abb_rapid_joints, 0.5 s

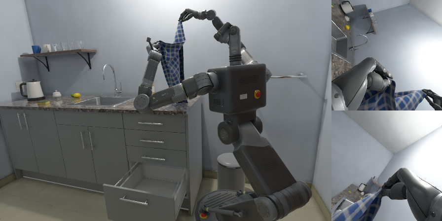R joints 128 14 -55 58 81 -49 14, 543 37 1542, 60 60 -53, 37 37 85, 0, tips 16 39 126, 22 52 126, 4 48 126, -12 47 122, -28 49 109. L joints 57 55 -4 122 52 -44 132, 478 264 1377, 43 -80 42, -88 -47 0, 0, tips 15 -41 125, 26 -48 125, 5 -48 126, -13 -47 122, -28 -49 109. Torso joints 251. Camera -811 829 1250, 88 -41 -24, -43 -90 -6
T_ROB_R: MoveAbsJ [128.4,13.9,-55.1,58.3,81.0,-48.6,14.4], vmax, fine, tool0;
T_ROB_R: g_MoveTo 0.0;
T_ROB_R: Set_thumb [15.6,39.3,126.0];
T_ROB_R: Set_index [21.5,51.8,126.0];
T_ROB_R: Set_middle [3.5,48.1,126.2];
T_ROB_R: Set_ring [-12.4,47.3,122.0];
T_ROB_R: Set_little [-27.9,48.9,109.2];
T_ROB_L: MoveAbsJ [57.3,54.8,-4.1,121.8,51.5,-44.4,132.5], vmax, fine, tool0;
T_ROB_L: g_MoveTo 0.0;
T_ROB_L: Set_thumb [15.2,-40.8,124.5];
T_ROB_L: Set_index [25.6,-47.6,124.9];
T_ROB_L: Set_middle [5.0,-47.8,125.9];
T_ROB_L: Set_ring [-12.7,-46.9,122.0];
T_ROB_L: Set_little [-28.0,-48.8,109.5];
Set_torso [251.2];

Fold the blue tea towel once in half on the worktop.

T_ROB_R: MoveAbsJ [128.5,17.7,-57.0,66.0,74.5,-48.3,24.7], vmax, fine, tool0;
T_ROB_R: Set_thumb [17.6,66.2,115.0];
T_ROB_R: Set_index [19.5,37.8,120.0];
T_ROB_R: Set_middle [4.5,41.1,122.2];
T_ROB_R: Set_ring [-12.4,47.2,122.0];
T_ROB_R: Set_little [-27.5,49.4,109.1];
T_ROB_L: MoveAbsJ [64.1,60.7,-8.8,115.8,62.1,-39.4,116.4], vmax, fine, tool0;
T_ROB_L: g_MoveTo 0.3;
T_ROB_L: Set_thumb [17.6,-63.5,114.7];
T_ROB_L: Set_index [20.0,-37.6,119.8];
T_ROB_L: Set_middle [4.9,-40.6,121.8];
T_ROB_L: Set_ring [-12.7,-47.2,122.0];
T_ROB_L: Set_little [-27.9,-49.3,109.5];
